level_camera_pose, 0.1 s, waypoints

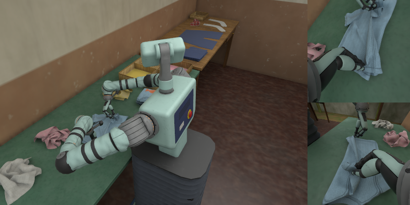R -254 967 1124, 52 81 -28, -64 15 -75, 0, tips 13 29 105, 18 41 105, 3 42 105. L -316 981 909, 40 89 -22, 48 -40 -78, 0, tips 12 -36 105, 19 -43 106, 3 -41 106. Base. Camera 1016, 1 60 80, 100 -2 0
R436742531552581472436515425000t500500500i500500500m500500500 L421745477540589478548460422000t500500500i500500500m500500500 B500500500

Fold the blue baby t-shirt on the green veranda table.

R435746532556577470437516424000t504533484i497479489m501491494 L420748477544587476547456423000t505467483i497522489m502512493
